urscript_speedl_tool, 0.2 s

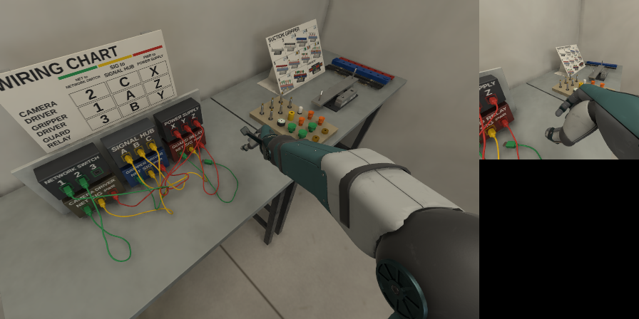R 26 511 520, -58 74 33, 50 0 87, 16, tips 15 25 125, 15 69 125, 7 44 74. Base. Head 53 49. Camera 698, 0 75 66, 100 0 0

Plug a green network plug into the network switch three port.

speedl(in_tool([-0.002, 0.003, -0.001, 0.00, 0.00, 0.00]), a=5)
rq_move(213)
set_thumb([0.000, 0.000, 0.000])
set_index([0.000, 0.000, 0.000])
set_middle([0.000, 0.000, 0.000])
set_base([0.107, 0.001, 0.10])
set_head([0.00, 0.00])
